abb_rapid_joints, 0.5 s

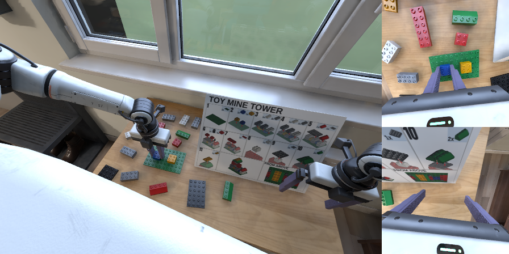R joints 66 59 -86 112 -108 79 -126, 398 -271 67, 0 0 -100, 0 -100 0, 128. L joints 88 56 -123 115 -107 60 71, 365 270 25, 0 1 -100, 13 -99 -1, 31. Torso joints 400. Base. Head 22 52. Camera 139 28 597, 57 23 -79, 38 -93 0
T_ROB_R: MoveAbsJ [65.6,59.3,-86.0,112.0,-108.0,78.9,-126.1], vmax, fine, tool0;
T_ROB_R: g_MoveTo 128.0;
T_ROB_L: MoveAbsJ [88.0,56.0,-123.3,114.6,-107.3,59.6,71.4], vmax, fine, tool0;
T_ROB_L: g_MoveTo 30.5;
Set_torso [400.2];
Set_base [0.0,0.0,0.0];
Set_head [22.1,52.1];

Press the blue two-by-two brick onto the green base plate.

T_ROB_R: MoveAbsJ [65.7,59.3,-86.0,112.0,-108.0,79.0,-126.1], vmax, fine, tool0;
T_ROB_L: MoveAbsJ [88.1,56.2,-123.2,115.1,-107.5,59.9,71.7], vmax, fine, tool0;
T_ROB_L: g_MoveTo 45.5;
Set_base [-0.2,0.0,0.0];
